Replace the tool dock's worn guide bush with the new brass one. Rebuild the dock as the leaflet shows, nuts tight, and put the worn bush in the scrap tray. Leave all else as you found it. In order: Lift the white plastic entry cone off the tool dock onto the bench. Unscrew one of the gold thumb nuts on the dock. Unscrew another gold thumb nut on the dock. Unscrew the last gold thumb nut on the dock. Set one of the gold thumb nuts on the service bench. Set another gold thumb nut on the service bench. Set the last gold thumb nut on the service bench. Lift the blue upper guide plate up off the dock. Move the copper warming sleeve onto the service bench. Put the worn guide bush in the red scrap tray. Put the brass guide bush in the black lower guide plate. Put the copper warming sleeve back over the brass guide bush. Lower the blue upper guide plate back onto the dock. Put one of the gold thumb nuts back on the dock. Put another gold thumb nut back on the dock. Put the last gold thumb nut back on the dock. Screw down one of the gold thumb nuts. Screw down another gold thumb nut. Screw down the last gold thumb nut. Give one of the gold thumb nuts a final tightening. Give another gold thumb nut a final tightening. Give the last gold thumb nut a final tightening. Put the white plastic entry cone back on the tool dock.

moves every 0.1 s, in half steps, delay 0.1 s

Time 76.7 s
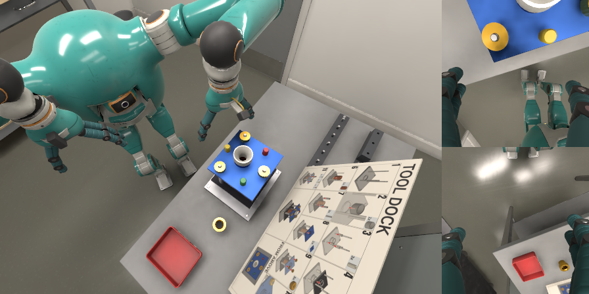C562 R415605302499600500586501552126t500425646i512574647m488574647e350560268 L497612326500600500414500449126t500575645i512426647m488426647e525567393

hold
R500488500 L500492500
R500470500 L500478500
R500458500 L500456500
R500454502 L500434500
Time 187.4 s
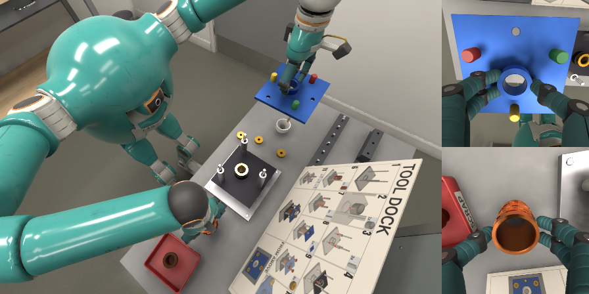C562 R482641266500600500568500574051t500466645i512533646m488534646e411564248 L537592341500600500439500420034t500526645i512475646m488476646e529559411

Rt500499500i500501500m500496500
Ri500501500m500496500
Rm500496500
Rt500514497i500489498m500491498
Rt500528492i500478495m500481495
R498498500t500538485i500470491m500472491
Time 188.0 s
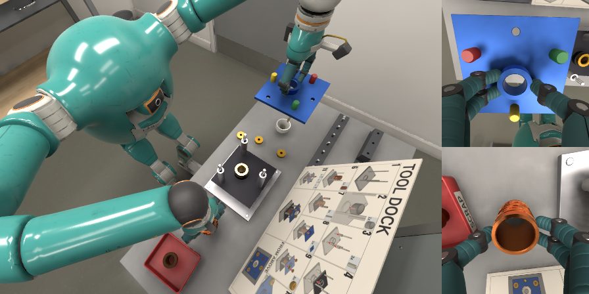C562 R482641266500600500568500574046t500468645i512532646m488530646e411564248 L537592341500600500439500420034t500526645i512475646m488476646e529559411

R498480500t500536485e494486504
R498454502t500536484i500470490m500471490e492476508
R500420502e488470511
R498398500t500536485e489466513
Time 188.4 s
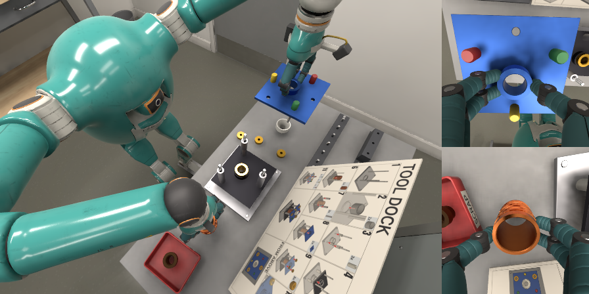C562 R481632266500600500568500574045t500469645i512532646m488530646e410560250 L537592341500600500439500420034t500526645i512475646m488476646e529559411

R498390500e489464514
R498392502e493466516
R500392502e497464520
R502396506e505464524
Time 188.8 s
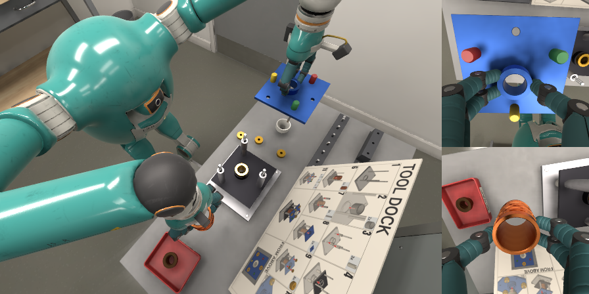C562 R481609266500600500568500573045t500469645i512532646m488530646e408552253 L537592341500600500439500420034t500526645i512475646m488476646e529559411

R513406523e519466529
R528424543e538470534
R545452562e554476540
R555480576e562482545
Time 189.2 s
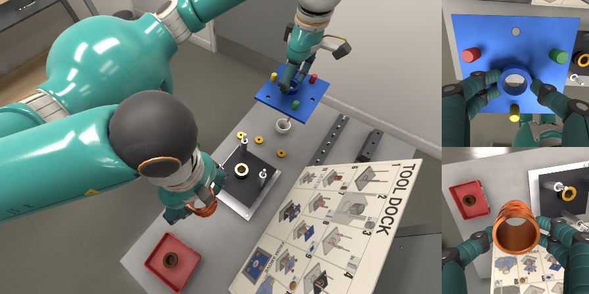C562 R488593275500600500568500573045t500469645i512532646m488530646e415546260 L537592341500600500439500420034t500526645i512475646m488476646e529558411

R560496584e568490549
R560498584e566494551
R555500580e562496551
R551506570e556502548
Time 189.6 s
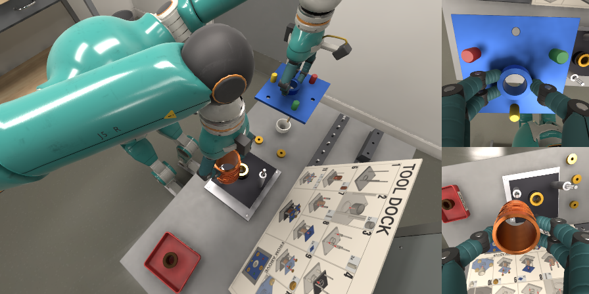C562 R501593293500600499568500573045t500469645i512532646m488530646e430544272 L537592341500600500439500420034t500526645i512475646m488476646e529559411

R538530552e541510530
R523556533e528518511
R511576514e516524491
R502588504e511530482
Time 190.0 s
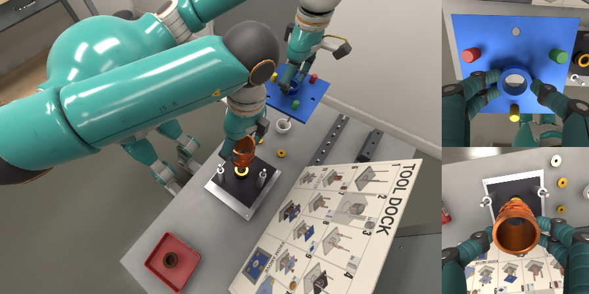C562 R507605301500600499568501573045t500469645i512532646m488530646e437548275 L537592341500600500439500420034t500526645i512475646m488476646e529559411

R500574500502500500500e505526482
R500552500e506518490
R500522500
hold
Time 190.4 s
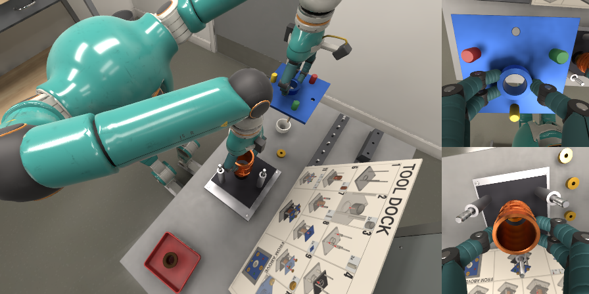C562 R507617301500600500568500573045t500469645i512532646m488530646e438553272 L537592341500600500439500420034t500526645i512475646m488476646e529559411

R498496500
hold
R498498500
R498506500
R498516498
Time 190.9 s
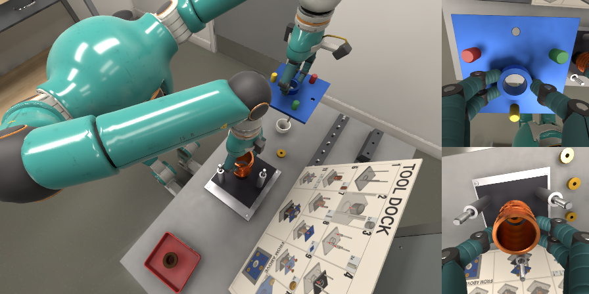C562 R507618301500600500568500573045t500469645i512532646m488530646e438553272 L537592341500600500439500420034t500526645i512475646m488476646e529559411

R498524498
R500526500
R500524502
R498522500
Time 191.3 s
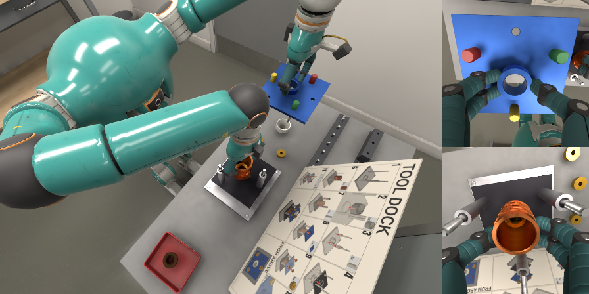C562 R507624301500600500568500573045t500469645i512532646m488530646e439556271 L537592341500600500439500420034t500526645i512475646m488476646e529559411

R498510500
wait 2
R500500500t500519495i500484497m500485497
R500498500t500501500i500499500m500499500
Rt500499500i500501500m500501500
Rt500498500i500503500m500502500
R498498500t500497500i500503500m500503500
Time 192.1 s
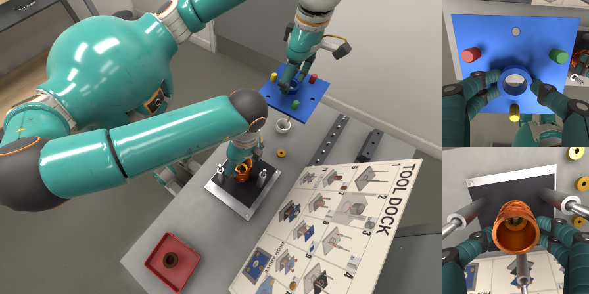C562 R507626301500600500568500573050t500466645i512534647m488532646e439556270 L537592341500600500439500420034t500526645i512475646m488476646e529559411

R498492500t500492500i500508500m500509500
R498474502t500483500i500515500m500519500e496484508
R500454500t500478500i500522500m500523500
R500432500t500475500i500526500m500526500
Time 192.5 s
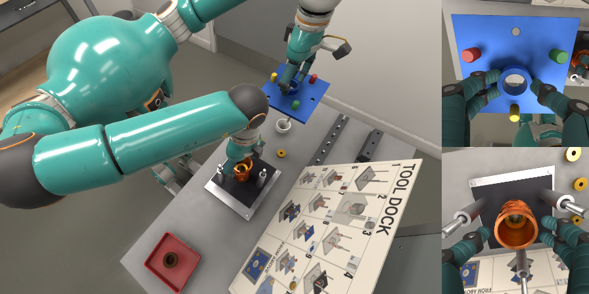C562 R507620301500600500568500573079t500451645i512548647m488548647e438554272 L537592341500600500439500420034t500526645i512475646m488476646e529559411

R496420500t500474500i500523500m500522501 L498496498
R492424496500494500500t500481500i500518499m500518500e484470511 L487496485
R484438489500486500500 L475496469
R469460473502470498500 L460496450498502498500
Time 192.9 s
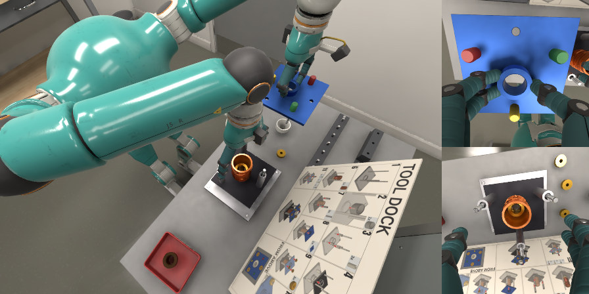C562 R505604300500600500564500577126t500426646i512573646m488573647e435548273 L535592338500600500439499420034t500526645i512475646m488476646e529558408

R450482458504454496500 L449496436
R431494443506438498500e431512437 L445496428
R421498433506424498500e421520433 L445496428498502500500
R415500432506418498500e417524437 L445496430
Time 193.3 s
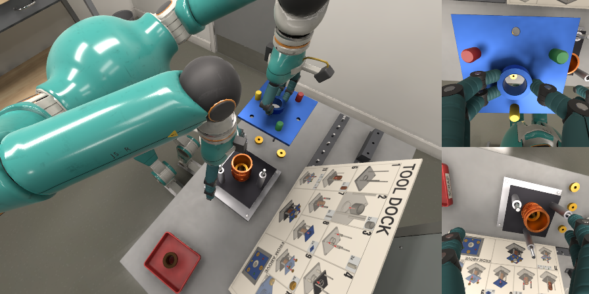C562 R491602288502600505523495597126t500425646i512574646m488574647e420551260 L523592323500600499438499421034t500526645i512475646m488476646e526557395

R415500430506418500500e420528445 L445496430498502498500
R415500430508418502500e426530455 L445496432498502498500
R415500430508418504500e430530463 L449498436
R417500431506418504500e437526471 L458502446
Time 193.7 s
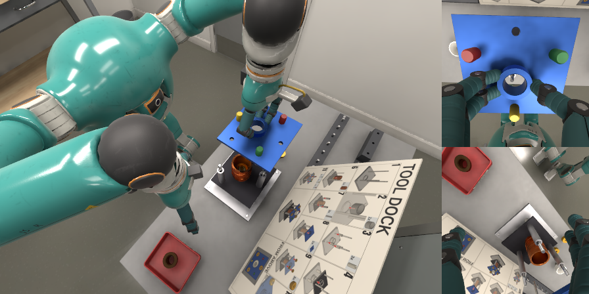C562 R472602273496599511462488592126t500425646i512574646m488574647e403557249 L512592308501600498437499422034t500526645i512475646m488476646e519555380

R419500435504420506500e443522478 L468510461498502498500
R436500447504436506500e457514488 L483526479
R454500464502454504500e472514491 L494542490
R477500481500474502500e486510495 L498544496
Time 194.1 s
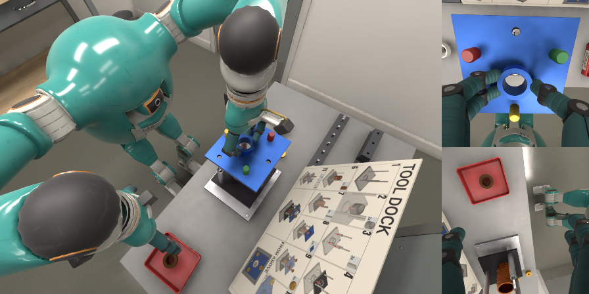C562 R458601261488599511424484563126t500425646i512574646m488574647e393561246 L507598302502600497437499422034t500526645i512475646m488476646e518557375

Re498500500 L498536500
L500518502
hold
hold
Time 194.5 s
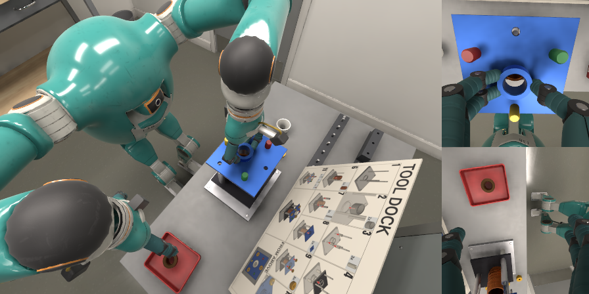C562 R457602260487599510422483560126t500425646i512574646m488574647e392561246 L507603302502600497437499422034t500526645i512475646m488476646e519559375

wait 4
R500498502
hold
hold
hold
L498504500
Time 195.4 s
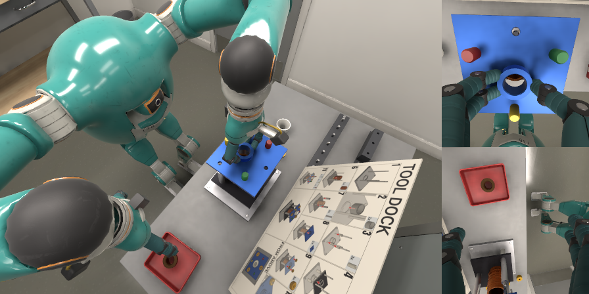C562 R457601260487599510422484560126t500425646i512574646m488574647e392561246 L507603302501600497437499422034t500526645i512475646m488476646e519559375

L498512500
L498516500
L498512500
L500506502
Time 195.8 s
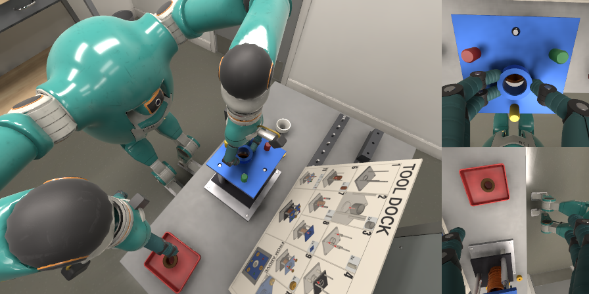C562 R457601260487599510422483560126t500425646i512574646m488574647e392561246 L507606301502600497437499422034t500526645i512475646m488476646e520561375

R498500500
hold
hold
L498504500
L498512500
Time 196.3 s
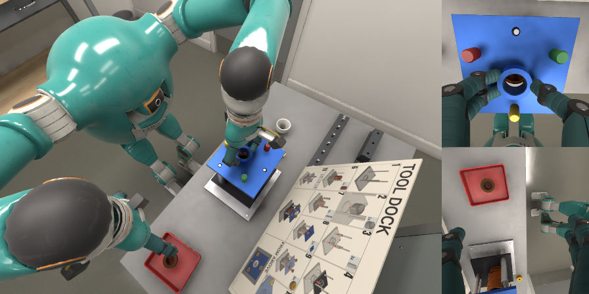C562 R457601260487599510422484560126t500425646i512574646m488574647e392561246 L507607302502600497437499422034t500526645i512475646m488476646e521561375

L500516500
L500518500
L498516500
L498514500
